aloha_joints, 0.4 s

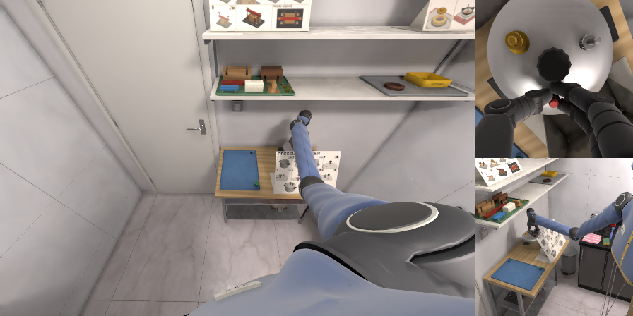R joints 32 30 18 64 36 -109 86, 743 -831 175, -5 -3 -100, -89 -45 6, 0, tips 0 -14 175, 15 2 175, -15 15 177. Torso joints 932. Base. Head -26 44. Camera 130 -45 951, 64 -31 -70, -44 -90 0
[0.551, 0.529, 0.317, 1.110, 0.635, -1.905, 1.500, 0.00, 0.000, -0.014, 0.175, 0.015, 0.002, 0.175, -0.015, 0.015, 0.177, 0.932, 0.000, 0.000, 0.000, -0.452, 0.769]

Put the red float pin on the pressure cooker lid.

[0.546, 0.525, 0.321, 1.116, 0.637, -1.901, 1.499, 0.06, 0.000, -0.018, 0.175, 0.015, 0.007, 0.175, -0.015, 0.019, 0.177, 0.932, 0.000, 0.000, 0.000, -0.450, 0.769]
